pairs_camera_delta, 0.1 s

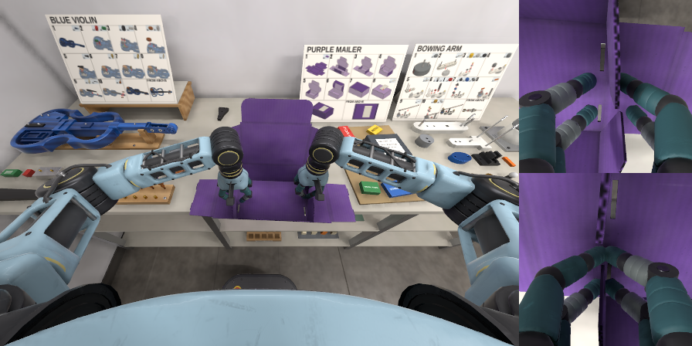R 156 61 586, 0 57 82, -100 1 0, 0, tips 19 -5 131, 19 6 131, -19 5 130, -19 -8 131. L -73 70 561, 0 57 82, -100 1 -1, 15, tips 19 15 132, 19 -16 131, -19 -16 131, -19 30 132. Base. Head 0 55. Camera 541, 0 -57 -82

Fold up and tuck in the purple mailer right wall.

R: position x=+0 y=+0 z=+1 rotation rx=-0.2 ry=+0.0 rz=+0.0 thumb thumb_x=+0 thumb_y=+11 thumb_z=-5 index index_x=+0 index_y=-17 index_z=-9 middle middle_x=+0 middle_y=-16 middle_z=-8 ring ring_x=+0 ring_y=+18 ring_z=-9 | L: position x=+0 y=+0 z=+0 grip=-12 thumb thumb_x=+0 thumb_y=-4 thumb_z=-2 index index_x=+0 index_y=+5 index_z=-2 middle middle_x=+0 middle_y=+6 middle_z=-2 ring ring_x=+0 ring_y=-14 ring_z=-2 | base forward=+0 left=+0 turn_left=+0.0
